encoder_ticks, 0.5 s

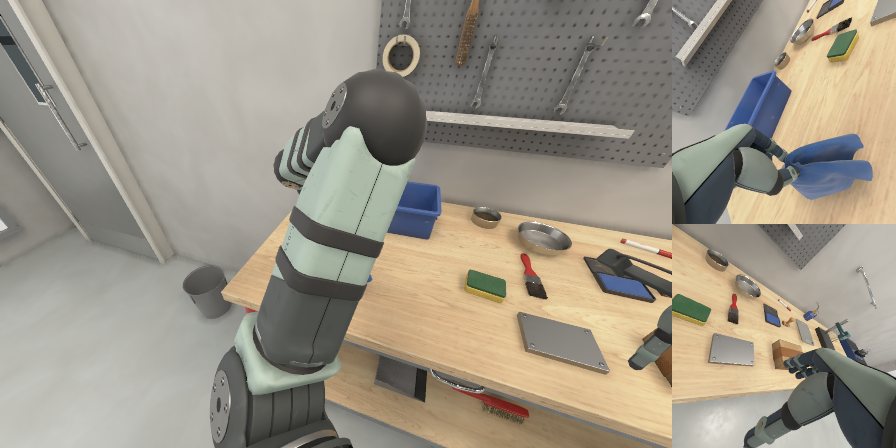R joints 140 -7 67 74 70 -20 -9, 529 56 267, 0 0 -100, 100 0 0, 81, tips 13 -10 103, 18 89 104, 3 90 105, -11 90 102. L joints 149 7 -79 119 -54 -10 -21, 326 517 163, -7 -3 -100, -92 -38 8, 0, tips 13 -33 103, 14 -46 104, 5 -38 52, -8 -36 47. Torso joints 736. Camera 91 81 583, 35 72 -60, 90 -43 0
3645,1971,2806,2886,2839,1825,1948,81,13,-10,103,18,89,104,3,90,105,-11,90,102,3747,2132,1144,3405,1437,1933,1806,0,13,-33,103,14,-46,104,5,-38,52,-8,-36,47,736

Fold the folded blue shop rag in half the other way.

3645,1971,2807,2887,2839,1825,1949,81,13,-10,103,18,89,104,3,90,105,-11,90,102,3730,2011,1206,3321,1509,1765,2166,0,14,-42,100,15,-36,100,5,-38,52,-8,-35,47,736
